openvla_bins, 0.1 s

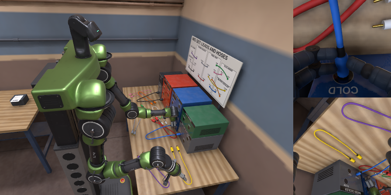R 144 426 875, 13 58 80, -89 -29 35, 126, tips 0 -75 145, 12 74 147, -12 74 147. L 242 262 1443, 11 82 56, -4 -56 83, 10, tips 0 13 129, 12 -14 130, -12 -13 130. Base. Camera 1061, 4 -83 -56

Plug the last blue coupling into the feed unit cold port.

128 128 128 128 128 128 255 128 128 128 128 128 128 128 128 128 128 128 128 128 128 128 0 128 128 128 128 128 128 128 128 128 128 128 128
